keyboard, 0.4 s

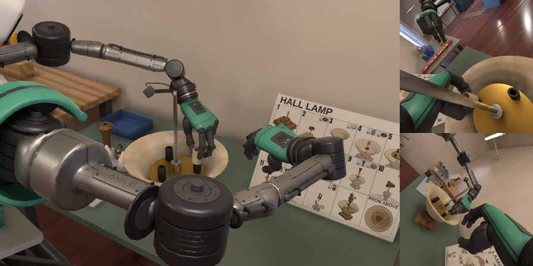R 138 512 826, -10 81 57, -62 -50 60, 28, tips 15 25 124, 24 68 125, 6 69 125, -10 40 66, -21 39 60. L 1 597 1007, 1 100 -1, -66 2 75, 23, tips 15 -27 124, 23 -64 125, 6 -66 125, -10 -43 56, -22 -42 51. Base. Camera 1504, 1 47 88, 100 -1 0

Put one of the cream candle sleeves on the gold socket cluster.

L> f13 w1 x15
